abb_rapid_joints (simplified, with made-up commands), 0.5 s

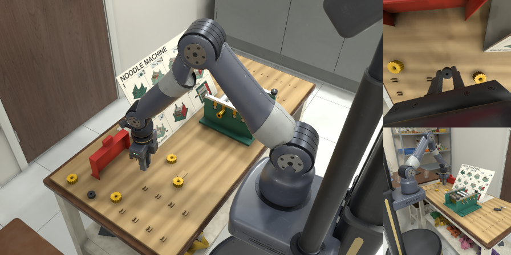R joints -8 51 90 0 39 -1, 508 67 807, 0 0 -100, 15 -99 0, 24. Torso joints 505. Base. Camera -36 744 1791, 35 -64 -69, -87 -49 1
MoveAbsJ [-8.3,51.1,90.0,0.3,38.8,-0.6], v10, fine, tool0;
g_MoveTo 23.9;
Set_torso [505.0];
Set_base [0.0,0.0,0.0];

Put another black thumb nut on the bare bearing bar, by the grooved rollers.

MoveAbsJ [4.2,38.4,105.4,0.2,36.2,-13.0], v300, fine, tool0;
g_MoveTo 0.4;
Set_base [0.0,0.2,0.0];
